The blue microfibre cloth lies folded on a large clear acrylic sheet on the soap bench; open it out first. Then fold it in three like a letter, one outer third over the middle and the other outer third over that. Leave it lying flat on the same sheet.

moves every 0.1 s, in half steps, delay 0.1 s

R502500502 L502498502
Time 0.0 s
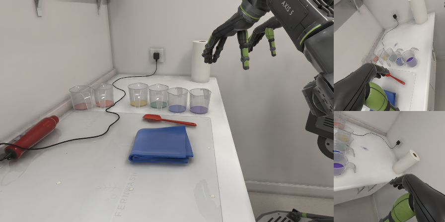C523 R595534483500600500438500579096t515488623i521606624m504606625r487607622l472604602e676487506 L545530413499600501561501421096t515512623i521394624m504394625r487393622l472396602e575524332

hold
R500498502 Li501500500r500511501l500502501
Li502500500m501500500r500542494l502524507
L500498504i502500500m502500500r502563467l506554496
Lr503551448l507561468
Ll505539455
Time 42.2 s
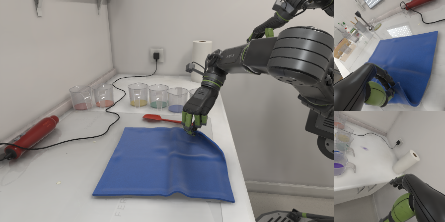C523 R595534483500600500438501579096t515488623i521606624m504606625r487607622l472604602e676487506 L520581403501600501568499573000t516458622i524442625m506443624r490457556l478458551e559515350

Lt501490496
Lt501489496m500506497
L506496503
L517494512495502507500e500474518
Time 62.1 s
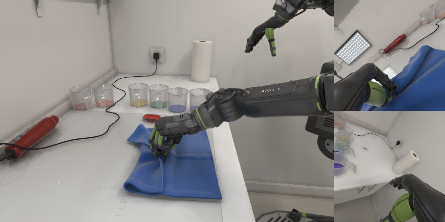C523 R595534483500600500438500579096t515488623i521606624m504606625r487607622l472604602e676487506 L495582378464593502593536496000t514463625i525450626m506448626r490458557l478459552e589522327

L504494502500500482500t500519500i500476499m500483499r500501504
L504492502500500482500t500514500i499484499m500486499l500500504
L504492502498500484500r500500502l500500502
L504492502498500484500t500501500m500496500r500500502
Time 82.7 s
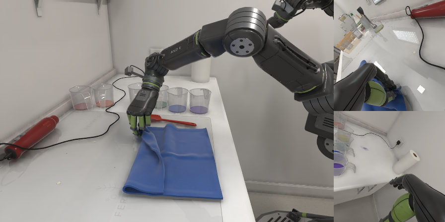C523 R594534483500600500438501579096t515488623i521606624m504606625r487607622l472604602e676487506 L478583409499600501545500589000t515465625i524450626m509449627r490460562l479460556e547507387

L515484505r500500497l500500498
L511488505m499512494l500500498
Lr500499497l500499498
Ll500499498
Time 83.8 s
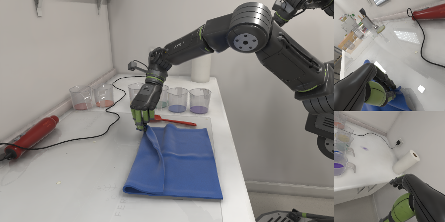C523 R595534483500600500438501579096t515488623i521606624m504606625r487607622l472604602e676487506 L480581410499600501545500589000t514465625i523450626m504450626r490458556l478458551e548505386

L521482510490516503500e507494487
L530480515488524505500e510490481
L532484517489528507500e512490479
L534492517489530507500e507498473
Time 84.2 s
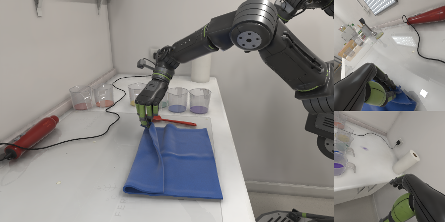C523 R595534483500600500438501579096t515488623i521606624m504606625r487607622l472604602e676487506 L485577413495600493558508581000t514464625i523450626m504450627r490457556l478458551e550503383

L534502517491530507500e505502471
L532510515493532507500
L529516513495532507500
L527518511496526504500
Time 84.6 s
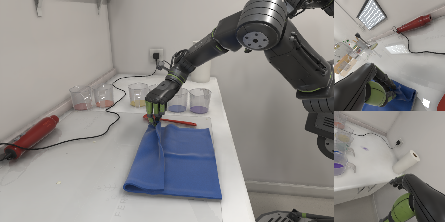C523 R595534483500600500438501579096t515488623i521606624m504606625r487607622l472604602e676487506 L490579416488599489573516566000t515464625i523449626m504450626r490457556l478458551e551503379

L521520506498520500500
L515514505500512500500
L506506501
hold
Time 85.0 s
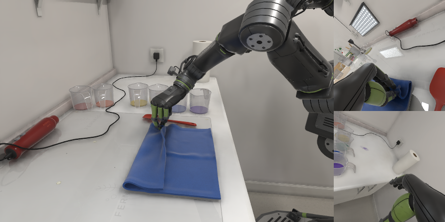C523 R595534483500600500438501579096t515488623i521606624m504606625r487607622l472604602e676487506 L494583417486598490581518556000t515464625i523449626m504451626r490457556l478458551e552503376

L502498500
Lr500499500
L504496502502500498500t501484494i499507497m501506495r500500501l500500501
L504494502504500496500t500499498i501493501m502492499r500501502l501502503
L504494502504500496500t500513500i501483501m502482500r500502505l501503505
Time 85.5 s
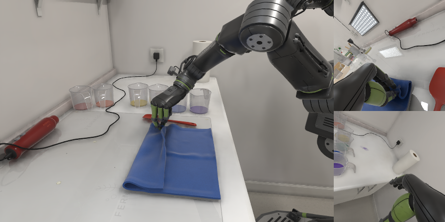C523 R595534483500600500438501579096t515488623i521606624m504606625r487607622l472604602e676487506 L494583417487599491581515557001t516464624i524448626m505448626r490458557l478459552e552503375

L506494501504500496500t499517500i500481500m502479500r500502508l500501504
L506494503503500494500t499517500i499485499m501482499l500501503
L504494504503500494500t500508500i499491499m500491500r500500504
L504494502504500496500t500502500m500497500r500500502l500500502
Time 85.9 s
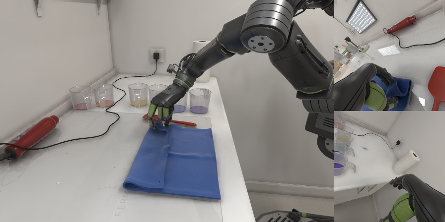C523 R595534483500600500438501579096t515488623i521606624m504606625r487607622l472604602e676487506 L495582418492599494581511557039t515481624i524428626m506426625r490460565l478461557e552504374

L504494502504500496500l500500502
L506494501504500496500
L506494503504500496500l501500502
L504480502503502494500
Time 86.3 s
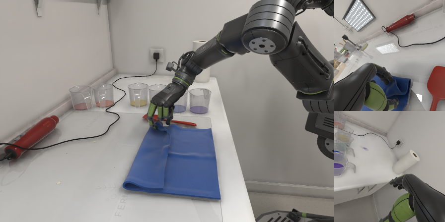C523 R595534483500600500438501579096t515488623i521606624m504606625r487607622l472604602e676487506 L496581418495600496582506557040t515481625i524426626m506426626r490460566l478461559e553504372

L502458500503506494500
L511442487504514496500
L525438465504522496500
L541452446502530496500e560502412
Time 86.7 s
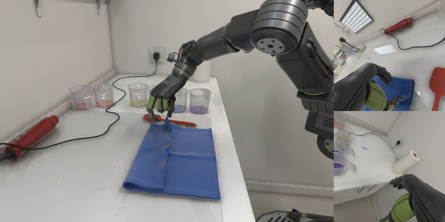C523 R594534483500600499438501579096t515488623i521606624m504606625r487607622l472604602e676487506 L497572416498600499586502551040t515480625i524426626m506426626r490460566l479461560e556503367

L552474433500534500500e575500408
L557490424500534502500e587508405
L558496420500536502500e600516408
L558500418498536502500
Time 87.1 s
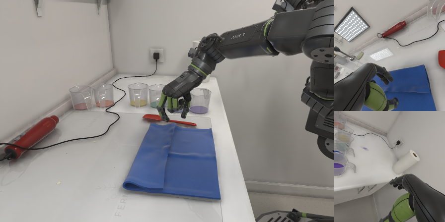C523 R595534483500600500438501579096t515488623i521606624m504606625r487607622l472604602e676487506 L509568399497600500597502525040t515480625i524426626m506426626r490460566l479461560e577505342

L560506418498536500500
L560514420500534500500e613556427
L559524424500532502500e605594425
L552540433500530500500e586614437
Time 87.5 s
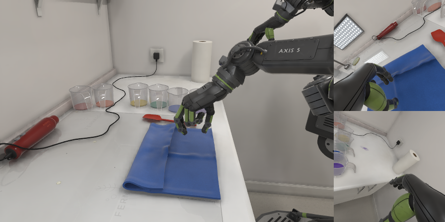C523 R595534483500600500438501579096t515488623i521606624m504606625r487607622l472604602e676487506 L522571381496600501600504500040t515480625i524426626m506426626r490460566l479461560e602518326

L541552446500524500500e568620453
L531548465498518500500e541616470
L520534480498512498500e518612480
L511516491498506498500e501580492
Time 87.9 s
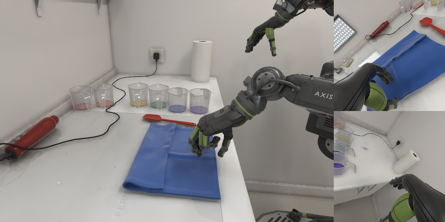C523 R595534482500600500438500579096t515488623i521606624m504606625r487607622l472604602e676487506 L528580372495600501599505486040t515480625i524426626m506426626r490460566l479461560e612537319

L504504498e498534498
Le498504500
hold
hold
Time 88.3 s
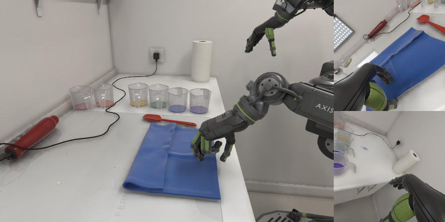C523 R595534483500600500438500579096t515488623i521606624m504606625r487607622l472604602e676487506 L529582370496600501599504485040t515480625i524426626m506426626r490460566l479461560e613547318

L500502504
L502506504500500502500e502516500
L502508504e498528500
L502508502498500502500e500530500
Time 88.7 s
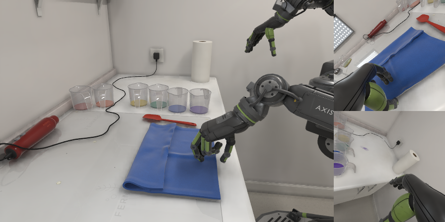C523 R595534483500600500438500579096t515488623i521606624m504606625r487607622l472604602e676487506 L529583371495600501599505485040t515480625i524426626m506426626r490460566l479461560e613550318

L502508504e498522500
L500508504e498516500
L500508504e498516500
L500508502e500516500
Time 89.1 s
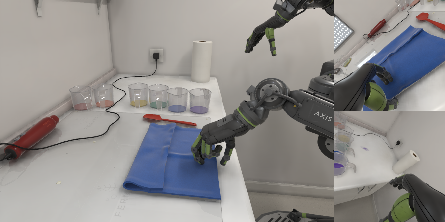C523 R595534483500600500438500579096t515488623i521606624m504606625r487607622l472604602e676487506 L530586371495600501599505485040t515480625i524426626m506426626r490460566l479461560e612555318

L500506502e500516500
L500508502e502512500
L500498502e500494500
Le498492500
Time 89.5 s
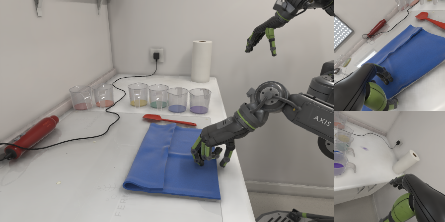C523 R595533483500600500438500579096t515488623i521606624m504606625r487607622l472604602e676487506 L530586371494600501599506485039t515480625i524426626m506426625r490460566l479461560e612556318

hold
hold
hold
hold
L498500504t500494500i500505500m500505500
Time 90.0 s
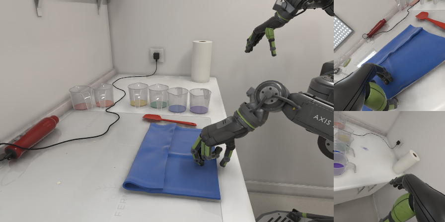C523 R595534483500600500438500579096t515488623i521606624m504606625r487607622l472604602e676487506 L529586371494600500599506485039t515480625i524426626m506426625r490460566l479461560e612556318

L496502504
L494502505i500506500m500505500
L494502503t500495500i500506500m500505500
L494502503t500495500i500506500m500505500
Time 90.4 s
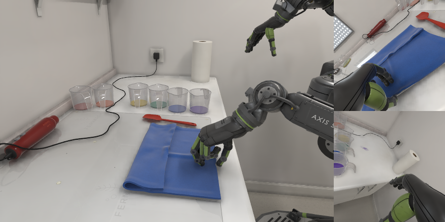C523 R595534483500600500438500579096t515488623i521606624m504606625r487607622l472604602e676487506 L528586371494600501599506485028t515475625i523432626m506431625r490460566l479461560e611556318

L494502503t500495500i500506500m500505500
L494502503t500495500i500506500m500505500
L494502503t500495500i500506500m500505500
L494502505t500494499i500506499m500505500
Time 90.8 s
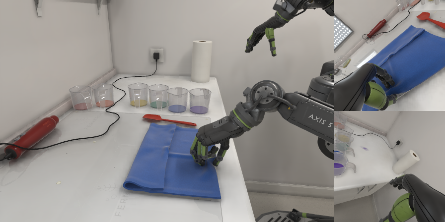C523 R595534483500600500438500579096t515488623i521606624m504606625r487607622l472604602e676487506 L527586371494600501599506485018t515471625i524439626m506438625r490460566l479461560e610555318

L494502505t500491499i500506499m500505500
L492502503i500506500m500505500
L490502503t501490499m500505500
L490502503t500487498i500505500m500505500
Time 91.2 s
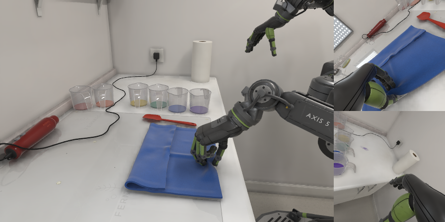C523 R595534483500600500438500579096t515488623i521606624m504606625r487607622l472604602e675487506 L526586371495600501599505485007t515468625i524446626m506445625r490460566l479461560e608555318

L492502503t500493499i500506499m500505500
Lt500496499i500506499m500505500
L500502502i500502500m500505500
L500496502t501491498i499503499m500501499
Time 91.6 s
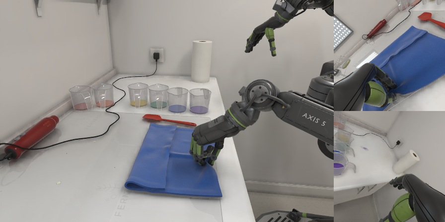C523 R595534483500600500438500579096t515488623i521606624m504606625r487607622l472604602e676487506 L525586372495600501599505485005t514469626i525449626m507449626r490460566l479461560e607555318

L498488502t502484496i498506498m499504498r500500499l500500499
L494480503t503478494i497509497m499506496r500500497l500500497
L490476505t505476492i496510496m499509496
L490480505t505477492r500500497l501500497
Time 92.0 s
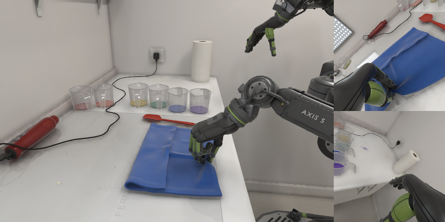C523 R595534483500600500438500579096t515488623i521606624m504606625r487607622l472604602e676487506 L524583372495600501599505485001t512465625i524451625m507449625r490460564l479461557e605553318

L492484503r500500497l501499498
Ll501499498
L498496502r500500497l500500498
Ll500500498
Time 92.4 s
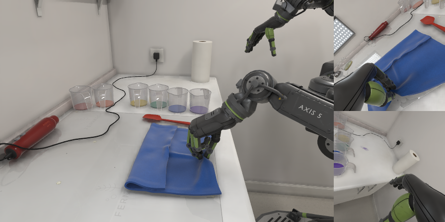C523 R595534483500600500438500579096t515488623i521606624m504606625r487607622l472604602e676487506 L522581372495600501599505485001t512465625i523450626m507449626r490460561l479460555e604553318

Lr500500497l500500498
Ll500499498
Lr500499498
L501498506l500499499
L499498506r499499499l500499499
Lr499499499
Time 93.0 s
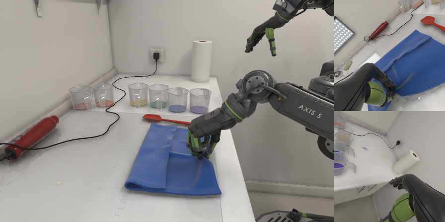C523 R595534483500600500438500579096t515488623i521606624m504606625r487607622l472604602e676487506 L522581372495600501599505485001t512465625i523450626m507449626r491459557l479459552e604553318

hold
Lr500498499
hold
L492496503500500496500
L478492506497500488500
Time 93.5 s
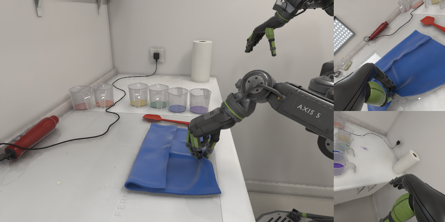C523 R595534483500600500438500579096t515488623i521606624m504606625r487607622l472604602e676487506 L522581372495600501599505485001t512465625i523450626m507449626r490457556l478458551e603552318

L463488508496498478500
L447488509495498472500
L437486512495498470500
L431486513495498470500i498509496
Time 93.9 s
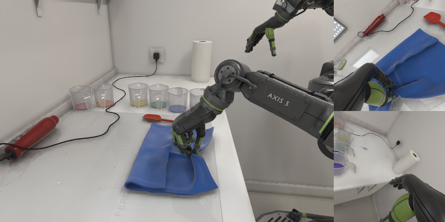C523 R595534483500600500438500579096t515488623i521606624m504606625r487607622l472604602e676487506 L512578373515599498598485486001t512465625i523451625m507449625r490457556l478458551e584546323

L431490513495498472500t505477492
L431496513496500476500
L433502513496500482500
L439512512
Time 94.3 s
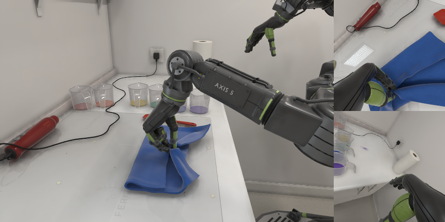C523 R595534483500600500438500579096t515488623i521606624m504606625r487607622l472604602e676487506 L497578376533594496593467487000t512465625i523451625m507449625r490457556l478458551e564544334

L451514509498500498500
L464510505
L480506504
hold
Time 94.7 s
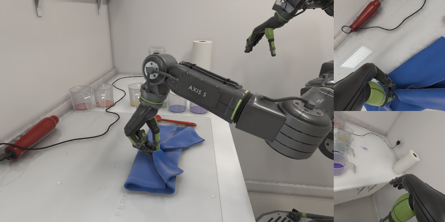C523 R595534483500600500438500579096t515488623i521606624m504606625r487607622l472604602e676487506 L489580377534594495593465487000t512465625i523451625m507449625r490457556l478458551e559545339

hold
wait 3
L502496500
hold
hold
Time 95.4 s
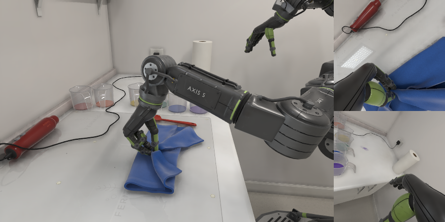C523 R595534483500600500438500579096t515488623i521606624m504606625r487607622l472604602e676487506 L488581377534594495593466487000t512465625i523451625m507449625r490457556l478458551e558545339

hold
L508484501500512502500
L516472500501524506500
L524468500503530508500
L526470499503532506500e515504487
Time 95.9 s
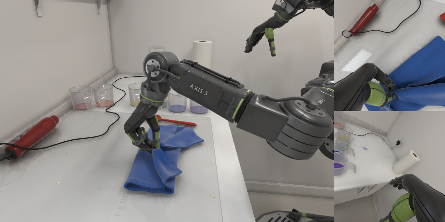C523 R595534483500600500438501579096t515488623i521606624m504606625r487607622l472604602e676487506 L490577376530595492592469476000t512465625i523451625m507449625r490457556l478458551e561545337

L526474499502534504500e517508486
L526478499502536504500e513506489
L526482499502532504500
L522486500502526502500
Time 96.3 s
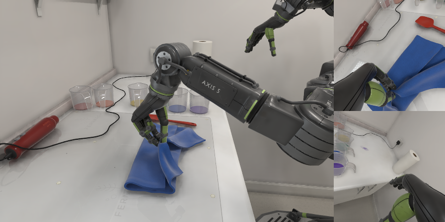C523 R595534483500600500438500579096t515488623i521606624m504606625r487607622l472604602e676487506 L496572376523596487584473453001t513465625i523450625m507449625r490457556l478458551e564546334

L514492501502516500500
hold
hold
L500498502500500500500
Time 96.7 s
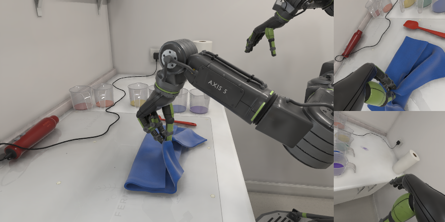C523 R595534483500600500438500579096t515488623i521606624m504606625r487607622l472604602e676487506 L498571375521597485579474445001t513465625i523450625m507449626r490457556l478458551e565546333

hold
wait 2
L486496505496500496500
L469498507493500491500
L461510510488500485500
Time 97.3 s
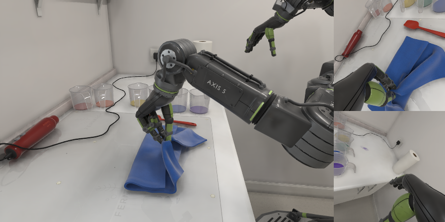C523 R595534483500600500438500579096t515488623i521606624m504606625r487607622l472604602e676487506 L496571376523596484579472445001t513465625i523450625m507449625r490457556l478458551e561546337

L463520510486500483500
L471530509488498485500
L480534506491496489500
L490530501493496495500
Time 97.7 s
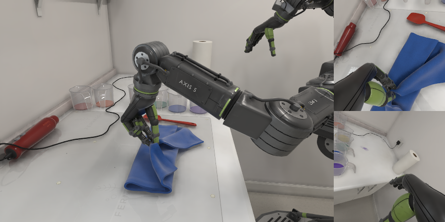C523 R594534483500600500438500579096t515488623i521606624m504606625r487607622l472604602e676487506 L488576377535591477575458449000t513466625i523451625m507450625r490457556l478458551e552547346

L496524500498496498500
L500512500
hold
hold
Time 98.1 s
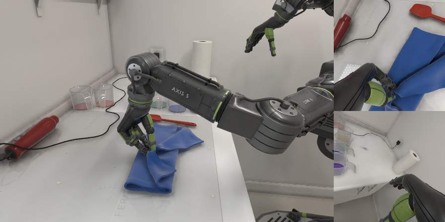C523 R595534483500600500438500579096t515488623i521606624m504606625r487607622l472604602e676487506 L487581377537590476575456451000t513466625i523451625m507450625r490457556l478458551e551547346

hold
L500496502505500508500t504480493i499506497m499505496r500500501
L500494502510500515500t503494497i500494501m500494499r500502503l500501501
L502492502510500517500t502509499i501481501m500485500r500501505l501502506
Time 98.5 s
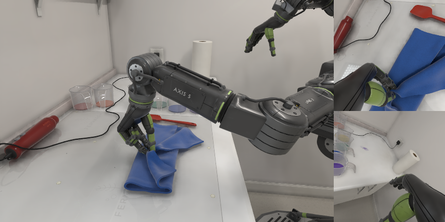C523 R595534483500600500438501579096t515488623i521606624m504606625r487607622l472604602e676487506 L487581377532592479578462450002t513465625i524449625m507447625r490458557l478459551e554547343

L502490502512500517500t502516499i501475501m500480500r500502505l500502505
L500492502512500517500t501519500i499481499m499481500r500501504
L500494502512500517500t500510500i499491499m499490500r500500502l500500502
L500494502512500517500t500503500i499499499r500500502
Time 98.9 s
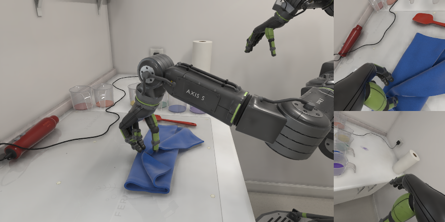C523 R595534483500600500438501579096t515488623i521606624m504606625r487607622l472604602e676487506 L486580378521597486581474448039t515480624i524426626m506427625r490460562l478461556e558546339

L500492502512500517500t500499500r500500502l501500502
L500492502512500517500r500500502
L500490502510500517500r500500502l500500502
L500476502507502513500
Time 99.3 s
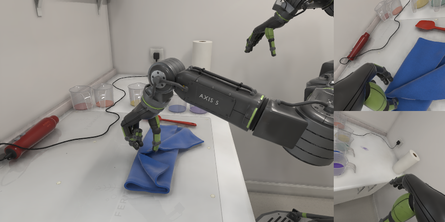C523 R595534483500600500438500579096t515488623i521606624m504606625r487607622l472604602e676487506 L485578378509599494584489446040t515481624i524426625m506426625r490459565l479461558e564545334

L504456504505504508500l500500501
L517440510505508506500
L536436519507514507500
L559452528507518507500e523512484
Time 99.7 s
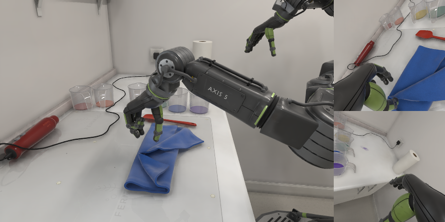C523 R595534483500600500438501579096t515488623i521606624m504606625r487607622l472604602e676487506 L488569379502600498581497442040t515480624i524426625m506426625r490459566l478461560e567545332

L578474537505520506500e532514479
L586492542504522504500
L587504544504522504500
L581522542504522502500
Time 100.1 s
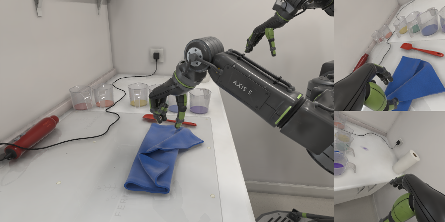C523 R595534483500600500438501579096t515488623i521606624m504606625r487607622l472604602e676487506 L504564387497600502572503430040t515480624i524426625m506426625r490459566l478461560e574547328

L572538539502520502500
L557552533502516500500
L543558526502512498500
L528548519502508498500
